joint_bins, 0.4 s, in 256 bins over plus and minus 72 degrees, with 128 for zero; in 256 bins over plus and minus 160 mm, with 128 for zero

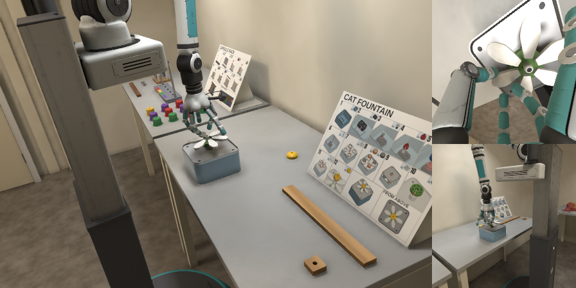R joints -27 55 133 0 -10 -152, 324 135 151, 2 1 -100, -100 2 -2, 36, tips 0 -29 147, 112 -36 130, 12 17 147, -17 23 147, -86 -28 147. Torso joints 973. Base. Camera -122 -983 686, 36 82 -45, 87 -46 -14

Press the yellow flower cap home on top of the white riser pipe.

135 122 127 124 136 137 58 128 128 128 128 128 128 128 128 128 128 128 128 128 128 128 128 128 128 128
